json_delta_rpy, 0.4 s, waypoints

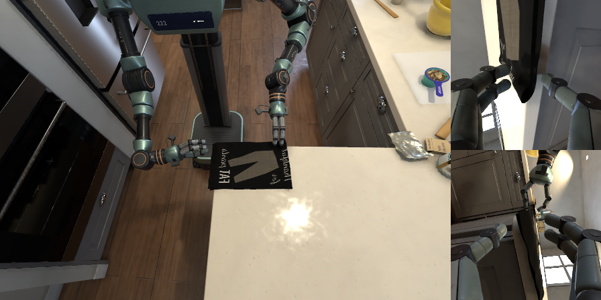R 496 77 913, -27 96 -5, 12 8 99, 50, tips 0 -34 145, 12 33 146, -12 33 146. L 467 353 921, 91 0 -42, -42 0 -91, 40, tips 0 30 146, 12 -28 147, -12 -28 147. Camera 859 242 1586, -47 -11 -88, -6 99 -9

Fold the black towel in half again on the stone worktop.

{"right": {"position": {"x": -3.9, "y": 23.9, "z": 0.6}, "thumb": {"thumb_x": 0.0, "thumb_y": 0.6, "thumb_z": -0.6}, "index": {"index_x": 0.0, "index_y": 0.4, "index_z": 0.1}, "middle": {"middle_x": 0.0, "middle_y": 0.4, "middle_z": 0.1}}, "left": {"position": {"x": 0.1, "y": 3.3, "z": 0.4}, "rotation": {"roll": 0.0, "pitch": 0.0, "yaw": 0.1}, "index": {"index_x": 0.0, "index_y": -0.3, "index_z": 0.4}, "middle": {"middle_x": 0.0, "middle_y": 0.1, "middle_z": 0.1}}}
